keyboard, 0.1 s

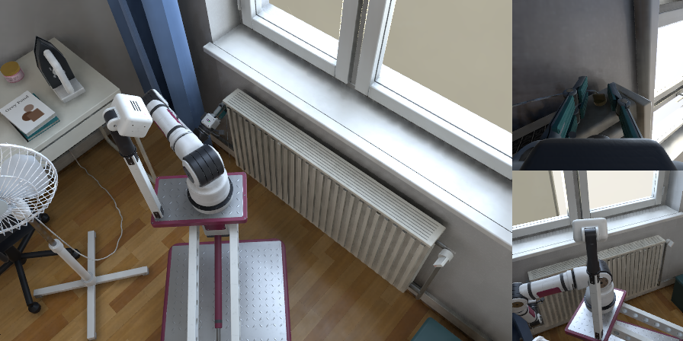R -227 1557 1429, 66 -41 63, -9 -88 -47, 34. Camera 2184, -5 83 56, 100 6 0

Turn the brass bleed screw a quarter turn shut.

> x34
